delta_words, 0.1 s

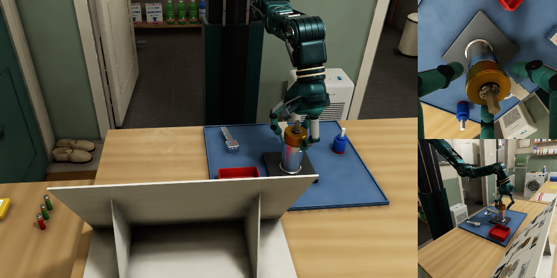R 212 532 762, -6 98 19, -30 -20 93, 66, tips 0 -42 152, 36 21 152, -35 20 152. Base. Camera 1546, 0 58 81, 100 0 0

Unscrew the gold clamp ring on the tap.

R left 1 up 1 away 2 ccw 1 close 15t500509500i491495500m509495500
